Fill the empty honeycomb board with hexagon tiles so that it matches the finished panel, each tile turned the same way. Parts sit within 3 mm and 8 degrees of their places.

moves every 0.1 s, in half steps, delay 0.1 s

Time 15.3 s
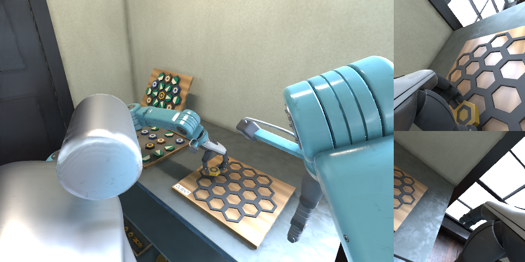C528 R548565306499600499582501557096t515488623i521606624m504606625e538568241 L522624406499600500404499471039t516482624i521427625m504427625e440588441

L556506462502498498500
L546510468
L536512476500498498500
L526512482
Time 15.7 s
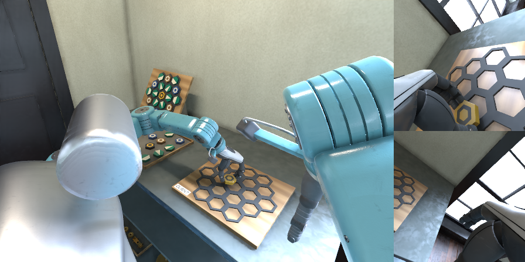C528 R548565306499600499582501557096t515488623i521606624m504606625e538568241 L534625398499600500405499470039t516482624i521427625m504427625e453587433

L514508490
hold
hold
hold
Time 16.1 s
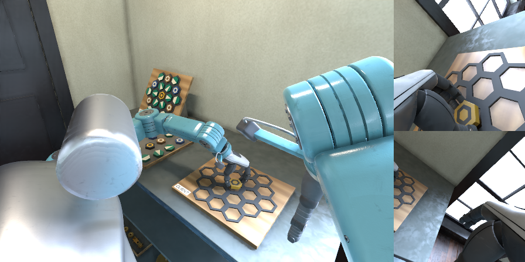C528 R548565306499600500582501557096t515488623i521606624m504606625e538568241 L538627395500600500405500469039t516482624i521427625m504427625e457588431

L498502502500502500500
L498504504500504500500
L500506504
L500506502500502500500
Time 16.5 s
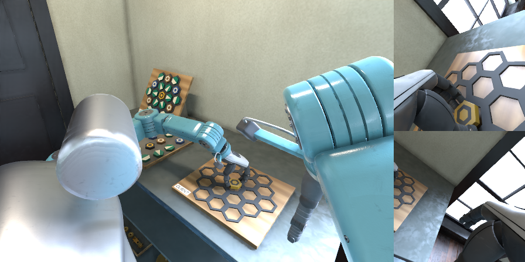C528 R548565306499600500582501557096t515488623i521606624m504606625e538568241 L538628395500600500404500471039t516482624i521427625m504427625e456589432

L500504500
L500504500
hold
L500502500
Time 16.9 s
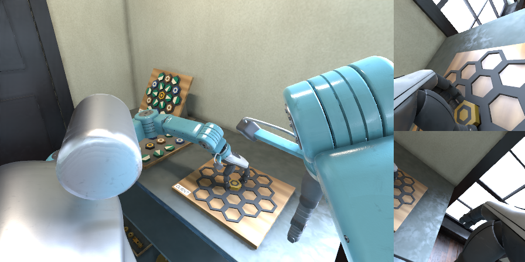C528 R548565306499600500582501557096t515488623i521606624m504606625e538568241 L538629395500600500404500471039t516482624i521427625m504427625e456590432

L498502500
L498504500
L500504500
hold
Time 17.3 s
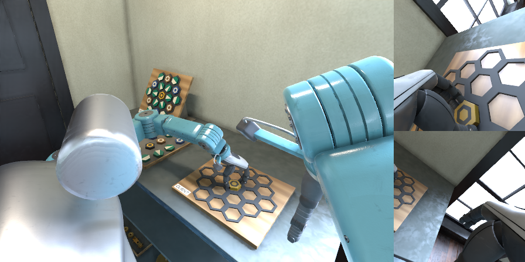C528 R548565306499600500582501557096t515488623i521606624m504606625e538568241 L538630395500600500404500471039t516482624i521427625m504427625e456590432

L500502500
L500502500
L500504500
L500506500
hold
L500500500
Lt500487498
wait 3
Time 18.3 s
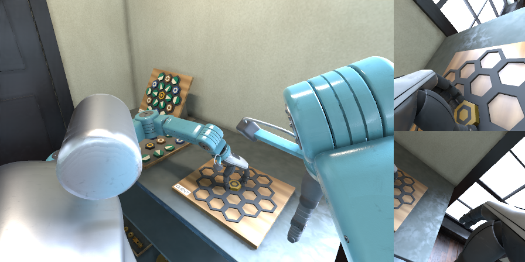C528 R548565306499600500582501557096t515488623i521606624m504606625e538568241 L538630395500600500404500471039t516482624i521428625m504427625e456590432

hold
Lt500493499i499504499m500503499
Lt501500500i500501500m500501500
Lt500501500i500499500m500499500
Lt500501500i500498500m500498500
Lt500502500i500498500m500497500
Lt500503500i500497500m500497500
Lt500502500m500497500
hold
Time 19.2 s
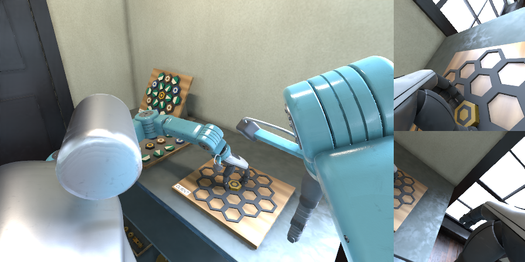C528 R548565306499600500582501557096t515488623i521606624m504606625e538568241 L538630395500600500404500471045t516485624i521424625m504424625e456590432

hold
Lm500499500
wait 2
L500494500m500501500
L500486500
L500478500t500499500m500499500
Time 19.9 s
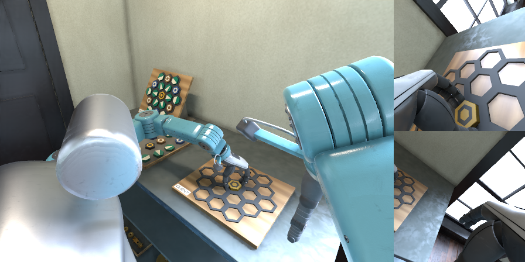C528 R548565306499600500582501557096t515488623i521606624m504606625e538568241 L538630395500600500404500471048t516486624i521423625m504422625e456590432

L500472502i500499500
L494476508500498500500t499499500
L484484516500496500500
L474490524500494500500
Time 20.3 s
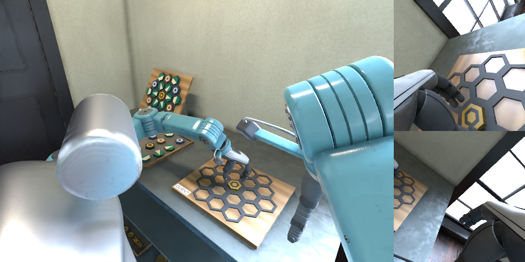C528 R548565306499600500582501557096t515488623i521606624m504606625e538568241 L538625396500600500404500471048t516485624i521422625m504422625e455588432

L466492530500492500500
L458494540500488500500
L452494550500488500500
L445496558500486502500e442494531
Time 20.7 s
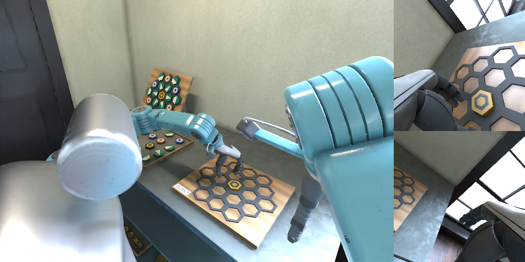C528 R548565306499600500582501557096t515488623i521606624m504606625e538568241 L531623402500600500406500465048t515485624i521422625m504422625e449588437

L437496561500484502500
L429496565500482500500
L425496569500482500500
L425498575500482502500
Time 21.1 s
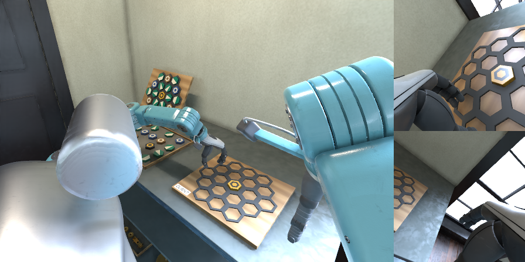C528 R548565306499600500582501557096t515488623i521606624m504606625e538568241 L517622415501600500411501454048t515485624i521422625m504422625e434588444

L427500575500482502500e416504519
L427500573500480502500
L427498573500480502500
L427498573500482500500
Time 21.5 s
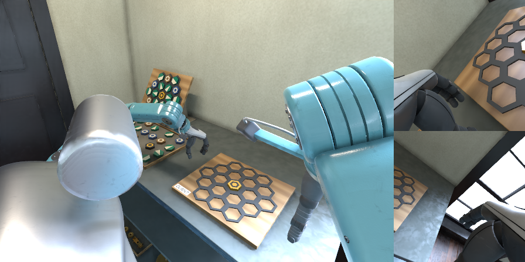C528 R548565306499600500582501557096t515488623i521606624m504606625e539569242 L501622431500600500418500442048t515485624i521422625m504422625e416589448

L425500573500482500500
L425502575500480502500e420506493
L425504575500480502500
L425502573500482500500
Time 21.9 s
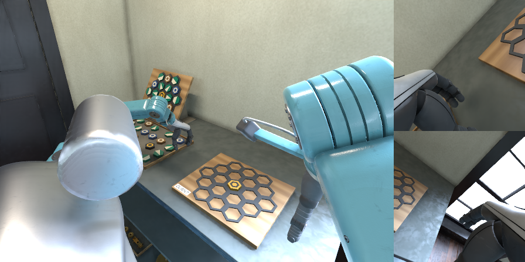C528 R548565306499600500582501557096t515488623i521606624m504606625e539568242 L485622447500600500427500431048t515485624i521422625m504422625e398592448

L423502573500482500500
L423502573502480500500
L423502571502480502500
L423502571500482502500
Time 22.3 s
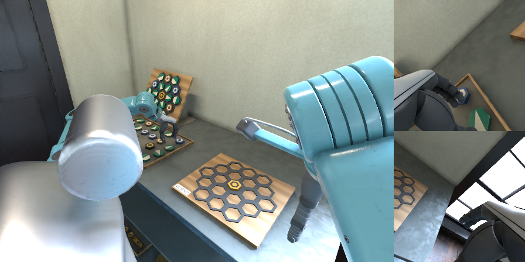C528 R548565306499600500582501557096t515488623i521606624m504606625e539568242 L469622463501600500438500422048t515485624i521422625m504422625e382595444

L423502573500482500500
L425504577500480500500
L427506579500480500500
L425508579502480500500
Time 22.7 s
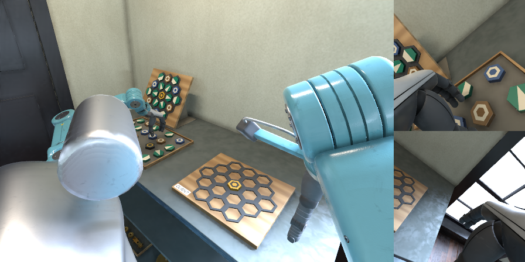C528 R548565306499600500582501557096t515488623i521606624m504606625e539568242 L454622477500600500448500415048t515485624i521422625m504422625e372596439

L423510575502482500500
L429510569502482500500
L435510563500482502500
L444508556500484502500
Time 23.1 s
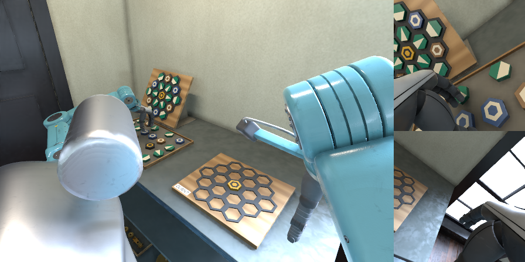C528 R548565306499600500582501557096t515488623i521606624m504606625e539568242 L436625495501600500461500408048t515485624i521422625m504422625e367597436

L452510550502488500500
L460510542502490500500
L464510534500490500500
L472510528500492500500
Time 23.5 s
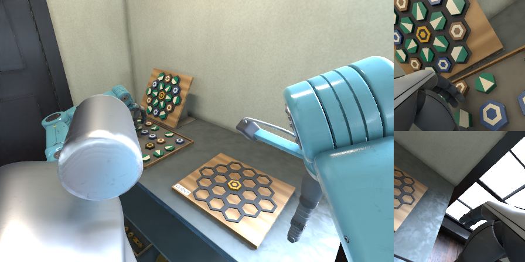C528 R548565306499600500582501557096t515488623i521606624m504606625e539568242 L426626505500600500470500405048t515485624i521422625m504422625e366597435

L480512522
L490508512502498500500
hold
hold
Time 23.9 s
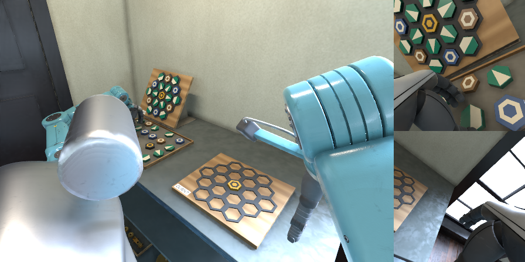C528 R548565306499600500582501557096t515488623i521606624m504606625e539568242 L421629511500600500475500403048t515485624i521422625m504422625e366597435

hold
Lt500503500i500497500m500498500
L502504498
L504506494500500502500t500502500m500498500
L504508494
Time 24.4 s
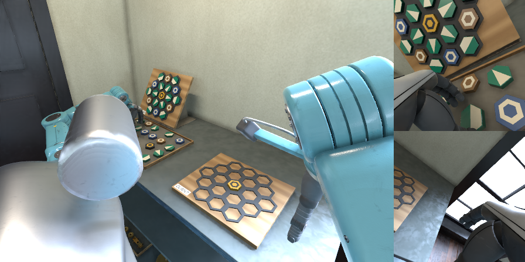C528 R548565306499600500582501557096t515488623i521606624m504606625e539568242 L421629511500600500475500403051t515486624i521420625m504420625e366597435

L502510496
L500510498
L500510500
L500510500
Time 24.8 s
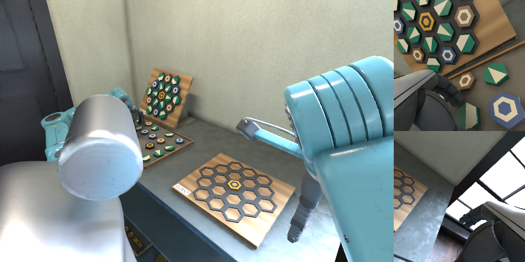C528 R548565306499600500582501557096t515488623i521606624m504606625e539568242 L421631510499600500475500403053t515487624i521419625m504419625e365597435

L500508500
L500506500
hold
L500502500
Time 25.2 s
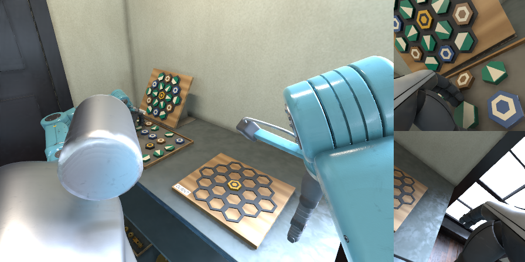C528 R548565306499600500582501557096t515488623i521606624m504606625e539568242 L421633510499600500475500403053t515487624i521419625m504419625e365597435

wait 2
Lt500497500i500502500m500502500
Lt500494500i500505500m500505500
hold
Lt500496500i500505500m500505500
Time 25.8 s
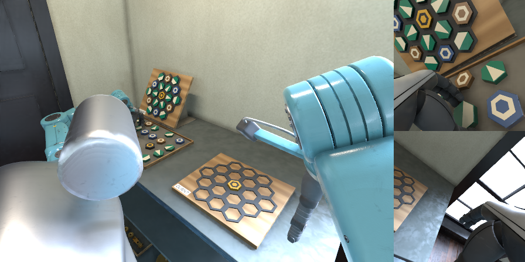C528 R548565306499600500582501557096t515488623i521606624m504606625e539568242 L421633510499600500475500403048t515484624i521421625m504421625e365597435

Lt500496500i500504500m500505500
Lt500501500i500505500m500505500
Lt500497500i500501500m500500499
Lt501490498i500503499m500500499
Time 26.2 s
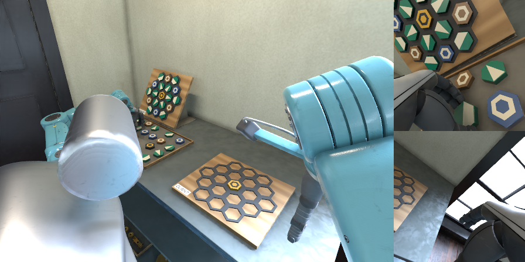C528 R548565306499600500582501557096t515488623i521606624m504606625e539568242 L421633510499600500475500403041t515482624i521426625m504426625e365597435

Lt501485497i499505499m500502499
Lt501487498i499507499
Li499509499m500506499
hold
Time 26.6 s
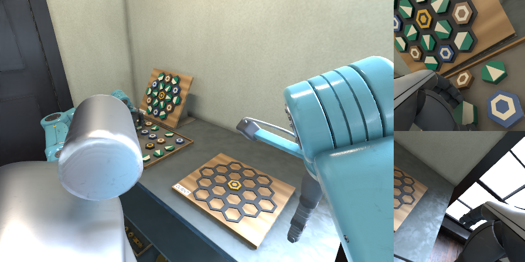C528 R548565306499600500582501557096t515488623i521606624m504606625e539568242 L421633510499600500475500403039t515480624i521425625m504425625e365597435

hold
L500492500t500487498m500504499
L500484500
L500474500
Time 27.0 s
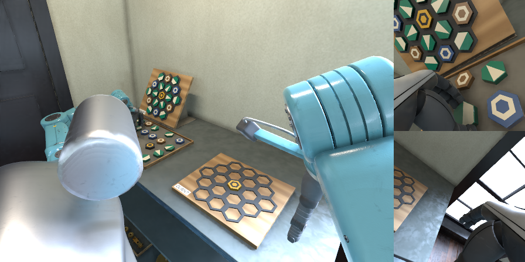C528 R548565306499600500582501557096t515488623i521606624m504606625e539568242 L421633510499600500475500403039t515480624i521426625m504426625e365597435

L500468500
L510472494500502500500
L522480486500504500500
L532486476500508500500
